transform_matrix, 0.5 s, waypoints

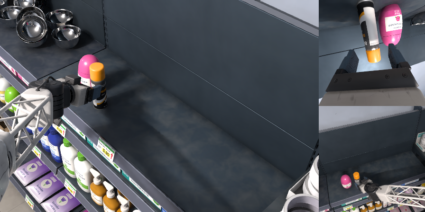R 563 469 126, 85 31 -42, -34 94 0, 76. Camera 43 -408 956, 51 54 -67, 74 -68 2
matrix: -0.398 -0.345 0.850 0.563 -0.143 0.939 0.314 0.469 -0.906 0.003 -0.423 0.126; gripper: 0.076

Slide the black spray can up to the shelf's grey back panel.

matrix: -0.399 -0.345 0.850 0.605 -0.143 0.939 0.313 0.486 -0.906 0.003 -0.424 0.100
